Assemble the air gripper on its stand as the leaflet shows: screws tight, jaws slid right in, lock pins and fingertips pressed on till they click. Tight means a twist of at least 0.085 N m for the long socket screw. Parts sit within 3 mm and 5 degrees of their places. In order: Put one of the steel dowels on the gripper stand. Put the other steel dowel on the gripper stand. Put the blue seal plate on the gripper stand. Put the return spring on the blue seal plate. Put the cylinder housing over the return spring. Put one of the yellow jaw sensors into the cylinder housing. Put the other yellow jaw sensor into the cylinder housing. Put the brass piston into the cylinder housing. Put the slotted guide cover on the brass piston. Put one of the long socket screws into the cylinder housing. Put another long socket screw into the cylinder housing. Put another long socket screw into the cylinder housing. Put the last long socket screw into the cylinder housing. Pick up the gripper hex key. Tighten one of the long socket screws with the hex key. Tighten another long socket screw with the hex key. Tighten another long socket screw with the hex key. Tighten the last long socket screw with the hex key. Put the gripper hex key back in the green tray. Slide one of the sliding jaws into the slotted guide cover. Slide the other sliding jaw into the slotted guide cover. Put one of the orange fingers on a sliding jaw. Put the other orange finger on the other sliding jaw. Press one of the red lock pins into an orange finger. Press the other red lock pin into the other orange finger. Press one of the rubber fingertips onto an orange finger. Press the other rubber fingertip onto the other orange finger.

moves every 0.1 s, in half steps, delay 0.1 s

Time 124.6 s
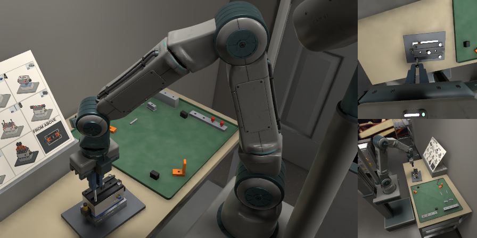C538 R461689417496600505570500572009e533576416

R502510500
R502510500
R500512500
R500512500
R500512500
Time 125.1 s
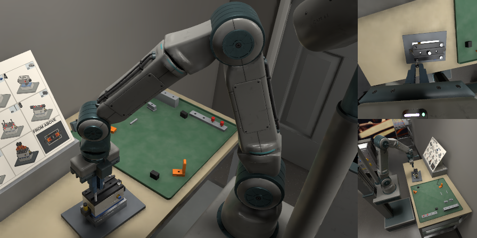C538 R461692417495600505570500572009e531577416

R500510500
R500510500
R500510500
R500510500
R500510500
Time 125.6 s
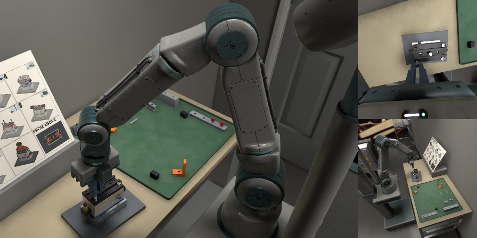C538 R461695417496600505570500572009e529577417

R500512502
R500512502
R500510500
R502510500
R502510500
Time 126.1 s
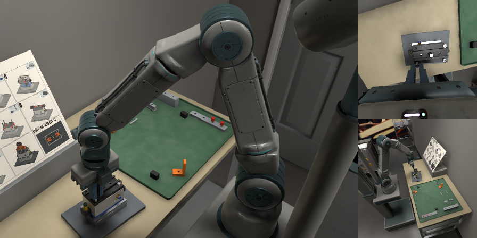C538 R461698417496600505570500572009e527578417

R500512500
R500512500
R500510500
R500510500
R500510500
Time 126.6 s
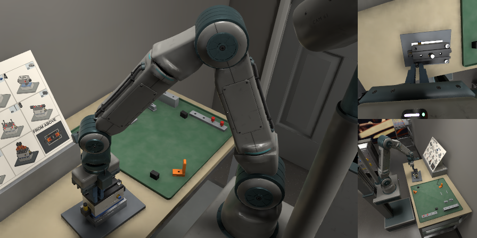C538 R461701417496600505570500572009e525579417

R500512500
R500510500
R500508500
R502506500
hold
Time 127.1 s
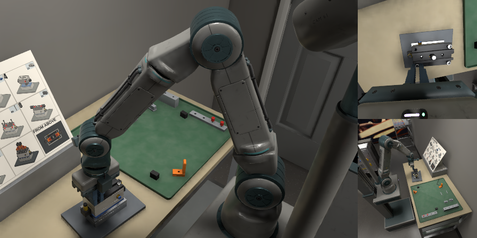C538 R461704417495600505570500572009e523580417

hold
R500500500500500500500
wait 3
R500500500500500500515
R500500500500500500507
hold
hold
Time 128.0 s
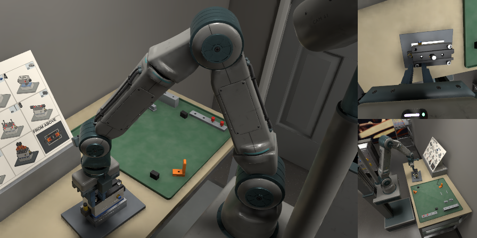C538 R461704417495600505570500572015e523580417

R500494500
R502480500500498498500
R503462508
R504442528500502500500
R506440557502504502508
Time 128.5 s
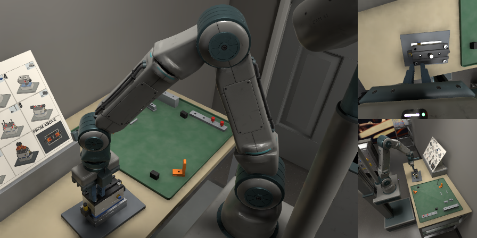C538 R461698419496600505569499572016e526579417

R512462591502506502500
R516488615502508502500
R519500626504508502500
R521500626504508504500
R521500626504510504500
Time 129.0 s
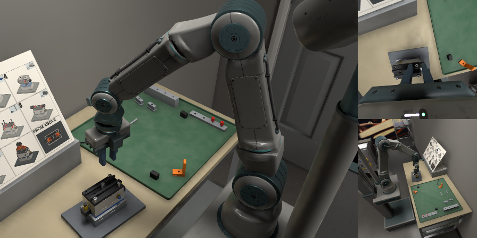C538 R465691446494600507574500568024e534576422

R519502628504510502500
R517502628506508502500
R517502626506508502500
R519500626504508502500
R517500628504508502500
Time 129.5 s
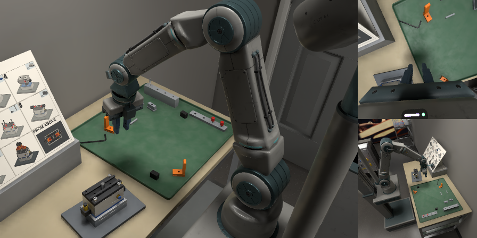C538 R470692481492599511579499561024e532579433

R517500626506508504500
R519500624506508504500
R519498622504510502500
R517498622504510502500
R515500623506508502500
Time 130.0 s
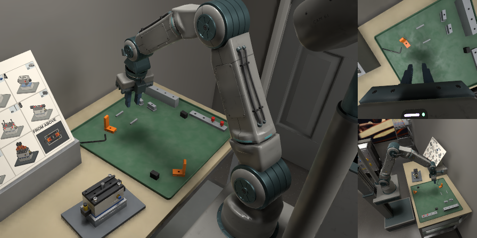C538 R475691515491598515584500555024e529585448

R519498626506508502500
R521498628504508502500
R523498630504508502500
R523498630506508502500
R519498630506508504500
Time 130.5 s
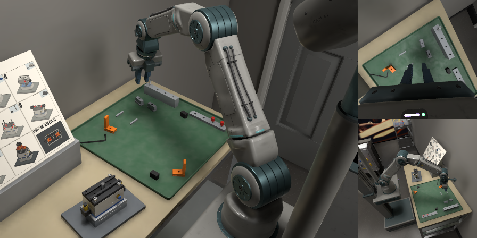C538 R481691550490598519588499548024e527597466

R515500627506508504500
R513508621506508502500
R513518605504508500500
R508530581504506500500
R503548546
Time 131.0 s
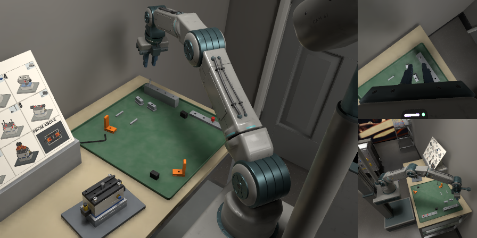C538 R485694582490597523591499542024e526621487

R503554518502502502500
R502544506
R502528502
R500514500
hold
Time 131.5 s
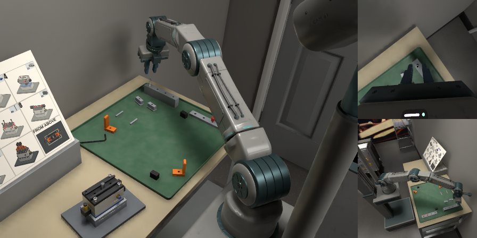C538 R486705586489596524591500540024e526631492

hold
hold
R500510498
R500522498
R500530498
R500532498
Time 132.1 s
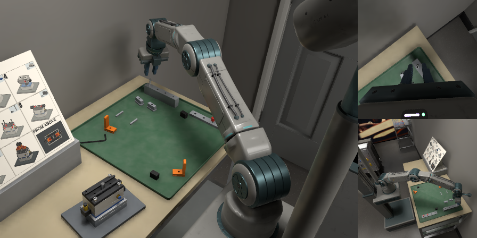C538 R486707586489596524591500540024e526632492

R502528498
R502520500
R502510500
hold
hold
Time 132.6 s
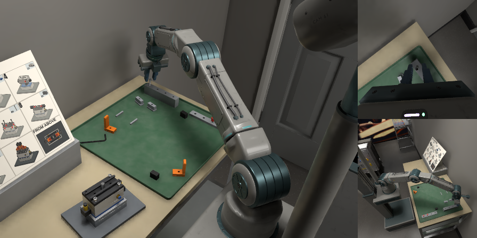C538 R486713586489596524591500540024e525634493

R500500500500500500477
hold
hold
hold
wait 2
R500482500
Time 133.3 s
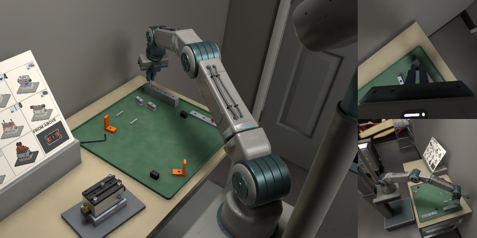C538 R486713586489596524591500540008e525634493

R500462498
R500448498
R498440500
R498422502
R500404500
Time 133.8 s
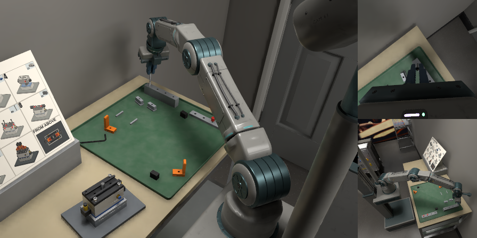C538 R486703586489596525591500540008e526630491

R501390492
R499392480500498500500
R493424451500496500500
R489464423500494500500
R489486403500494500500
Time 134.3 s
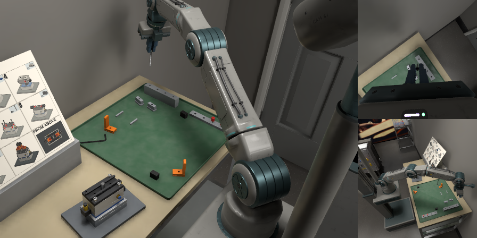C538 R485677581489596525591500542008e527618485

R486492383500492500500
R485498371498492498500
R484502365498490498500
R482504364498490500500
R481502366498490500500
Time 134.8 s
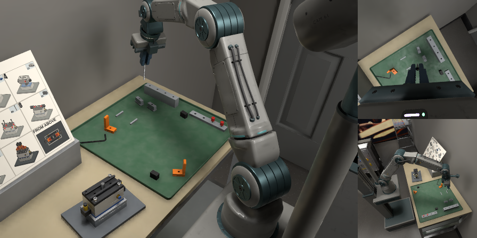C538 R481676549487596524587499549008e531592462

R481498366498490500500
R481500366498492500500
R483500368498492498500
R483498370498490498500
R481498372498490500500
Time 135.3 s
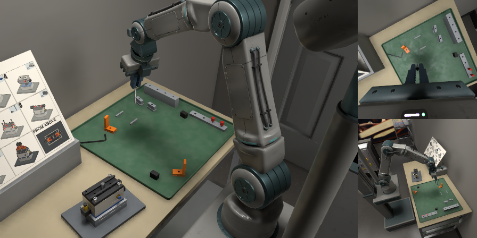C538 R476676512485596523583500556008e537579439

R479498370498490500500
R477498370500490500500
R471500370500492500500
R465502369498492500500
R461502369498490498500
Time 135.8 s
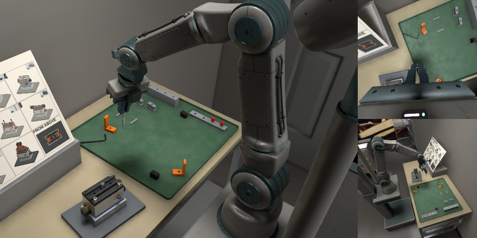C538 R470675477483596522578499563008e544574423

R457500369498490500500
R455500369498490500500
R453500374500490500500
R454506384500492500500
R461516403498494500500
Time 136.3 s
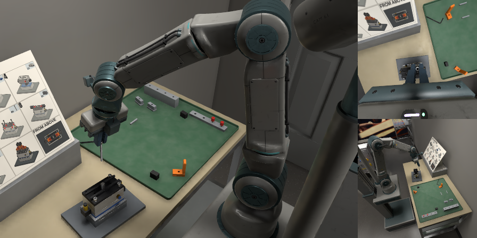C538 R459675441482596520572499570008e544573416

R474534436498494500500
R486546467
R495542488
R498530498
R500514502
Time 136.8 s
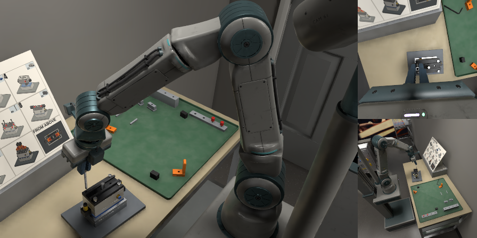C538 R452684425482597518569499572008e535576416

hold
hold
R498504504502500498500
R496510506
R496508504502502498500
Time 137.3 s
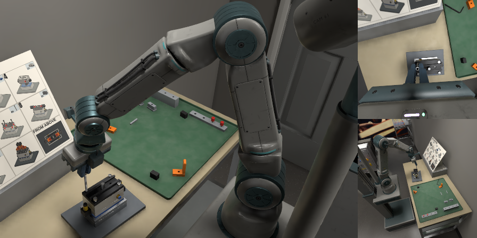C538 R452687426482597519569498573008e533576416

hold
hold
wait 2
R502504500
R502508500
R502510500
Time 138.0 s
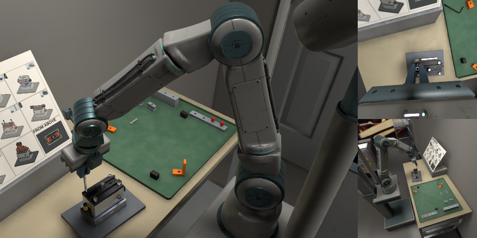C538 R452688426483596520569498572008e531577416

R500512500
R500512500
R500510500
R500510500
R500510500
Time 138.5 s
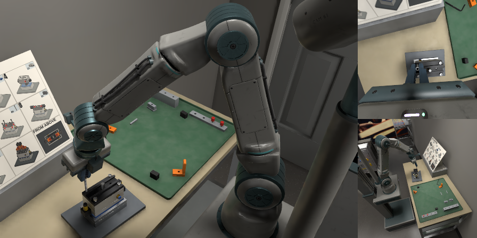C538 R452691426483596520569498572008e529577416

R500510500
R500510500
R500512500
R500512500
R502510500
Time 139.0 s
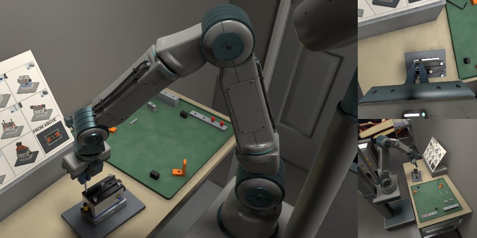C538 R452694426483596520570498572008e527578417

R502510500
R500512500
R498512500
R500510500
R502510500
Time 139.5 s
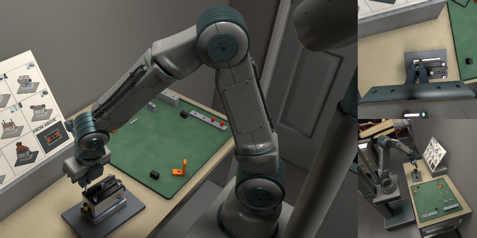C538 R452697426483596520569498572008e525579417

R500510502
R500510502
R500510500
R500512500
R500512500
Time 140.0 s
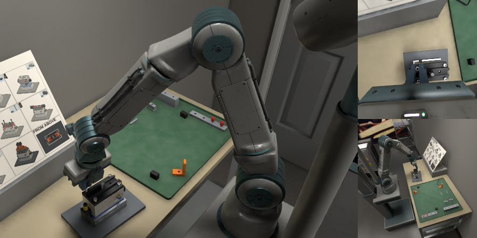C538 R452700426483596520569498572008e523580417

R500510500
R500510498
R500510500
R500510500
R502508500
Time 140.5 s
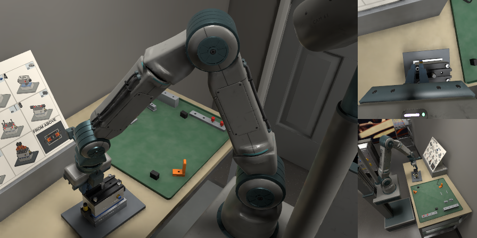C538 R452703426483596520569498572008e521581417

hold
hold
R500500500
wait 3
R500500500500500500514
R500500500500500500508
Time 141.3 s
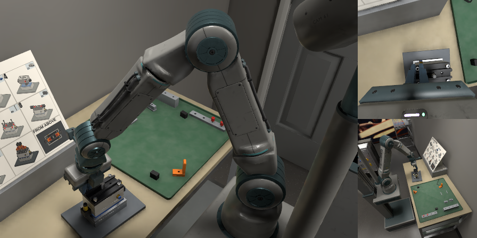C538 R452703426483596520569498572008e521581417

hold
hold
R500496500
R502482502
R506464506498504498500
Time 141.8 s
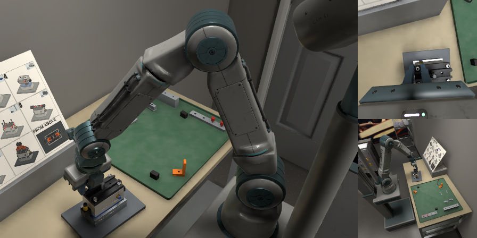C538 R452703426483596520569498572016e521581416

R511446519494514496500
R520444533488528493500
R530468552483542489500
R535492567479552486500
R537502569477556488500
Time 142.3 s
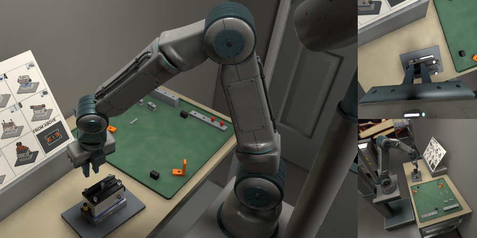C538 R456692433491599515582499557016e529578420

R539500569477558490500
R537500569476558492500
R533500571474556496500
R529500570474556500500
R525498570474556502500
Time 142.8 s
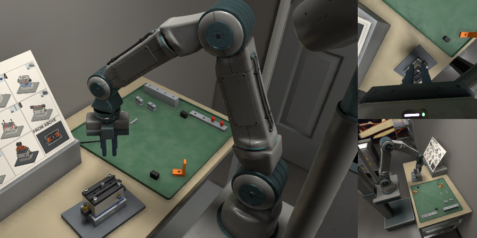C538 R466692452502600493600499507016e529579429

R515498569476556504500
R507500573475556508500
R501500572477556510500
R493500572479556513500
R483500569479556515500
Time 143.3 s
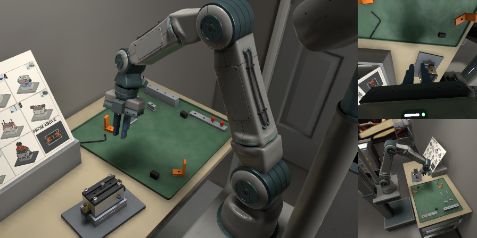C538 R470692472486595472589500455016e530582442

R471500572481558517500
R453498575485558519500
R437498576486556521500
R427498575488556523500
R429506571490550523500
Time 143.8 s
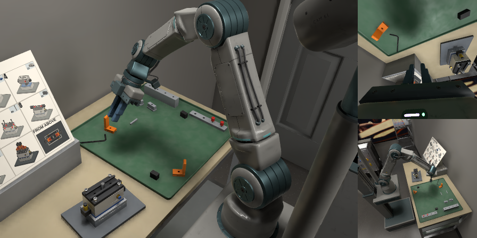C538 R459691492455585472553500415016e529588454

R442528556495540518500
R461548539499528512500
R481558517
R496562502500504502500
R500564496
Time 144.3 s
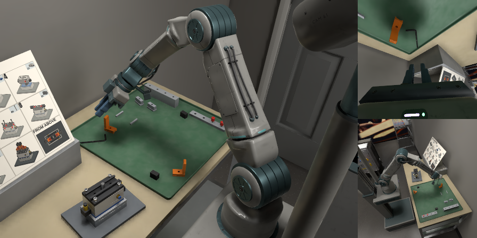C538 R446700505437576485524500403016e525596464

R502564498
R500562498e499534538
R500556498e500532534
R502544498
R500530496
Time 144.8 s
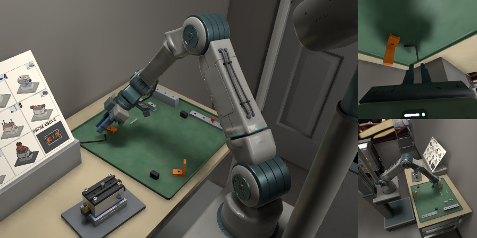C538 R446717505437576485523500403016e524605473

hold
hold
hold
hold
R500510502
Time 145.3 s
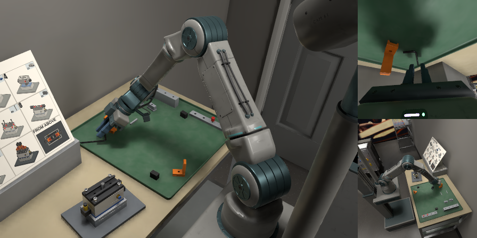C538 R446721504437576485523500403016e523607475

R498520502
R498526502
R498526502
R500522500
R500516500
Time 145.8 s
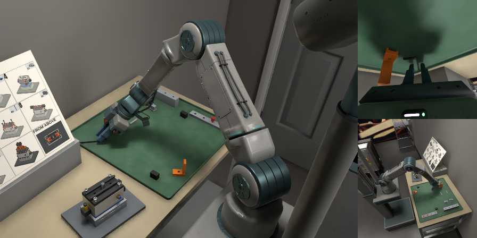C538 R446727505437576485523500403016e523611478

R500508498502498500500
hold
hold
R500498500500500500484
hold
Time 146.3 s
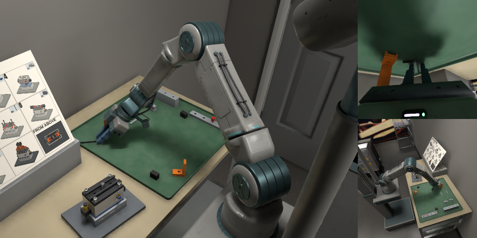C538 R446728504437576485524501403016e522612479

R500500500
hold
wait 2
R500480500
R500456502
R502420502
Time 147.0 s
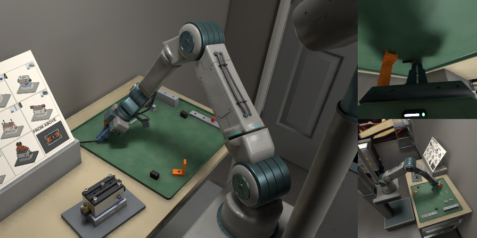C538 R446727505437576485524501403004e523611478

R502394504
R511384511500500494500
R524396524503498482500
R556438554509496461500
R588480582514496441500
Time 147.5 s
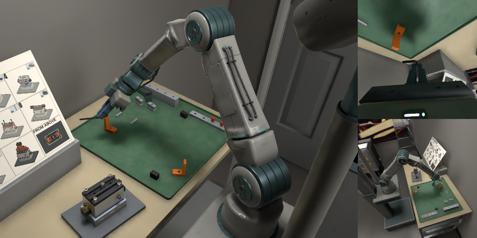C538 R449700507442580486524501403004e525596463

R601500601517496429500
R605502606521496425500
R607502604521496425500
R607500604521496427500
R607498604523496427500
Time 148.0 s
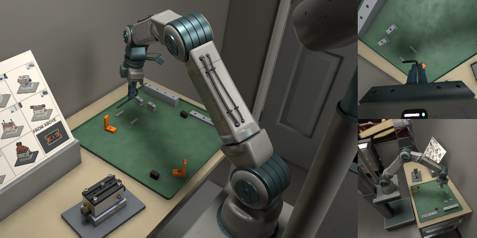C538 R475697533499600499528500404004e511603461

R607494604523496427500
R605490600521496427500
R596494593521496431500
R573510575518496447500
R548524552513496463500
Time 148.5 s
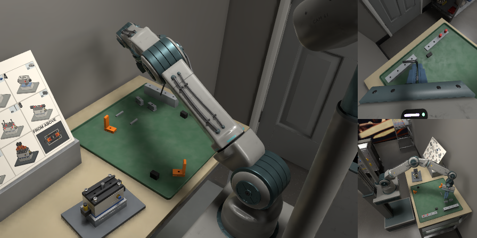C538 R503695560559578518530499405004e499626469

R526532528508496478500
R509532511503498490500
R502520502
hold
hold
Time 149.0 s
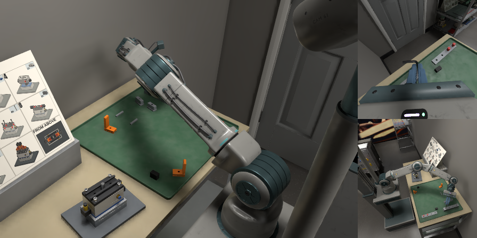C538 R510701567572565524532500405004e496638473

hold
hold
R498504500
R496508500
R498512500
R500512500
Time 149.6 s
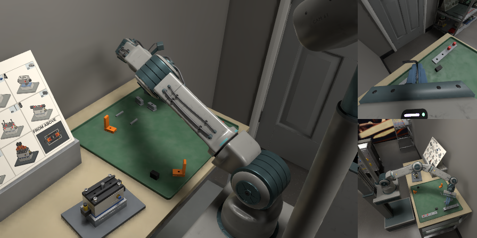C538 R509702567572565524532499405004e496639473

R500512498
R500510498
R500506498
R500502500
hold
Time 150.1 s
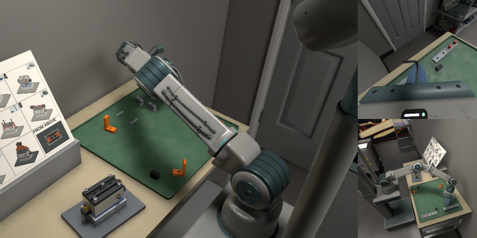C538 R510705567572565524532500405004e495640474

hold
R500510498
R500520498
R500528500
R498530500
R498526500
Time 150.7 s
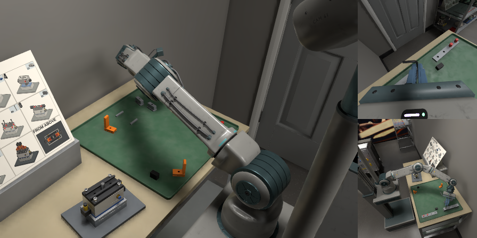C538 R510709567572565524532499405004e495642474

R500520500500500500514
R500510498500500500513
hold
hold
R498498500
